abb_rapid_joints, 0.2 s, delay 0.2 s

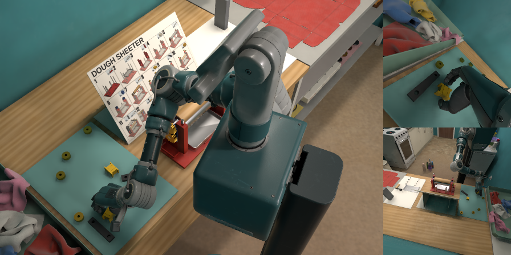R joints 59 19 -115 104 8 -80 113, 426 47 30, 9 0 -100, 100 -1 9, 46, tips 15 16 124, 24 77 125, 6 77 125, -10 40 66, -21 39 60. Torso joints 843. Base. Camera -39 460 1220, 25 -55 -80, -91 -41 0
MoveAbsJ [59.4,18.6,-114.9,103.7,8.3,-80.0,112.6], vmax, fine, tool0;
g_MoveTo 46.0;
Set_thumb [15.2,16.3,124.1];
Set_index [23.7,77.3,125.1];
Set_middle [6.3,77.4,125.2];
Set_ring [-9.8,40.3,66.2];
Set_little [-21.3,39.3,59.6];
Set_torso [843.0];
Set_base [0.0,0.0,0.0];

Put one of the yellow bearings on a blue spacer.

MoveAbsJ [59.3,18.6,-114.8,103.6,8.2,-79.9,112.7], vmax, fine, tool0;
g_MoveTo 37.2;
Set_thumb [15.2,20.3,124.1];
Set_index [23.7,73.3,125.1];
Set_middle [6.3,72.4,125.2];
Set_little [-21.1,39.4,59.7];
Set_base [0.0,-0.2,0.0];
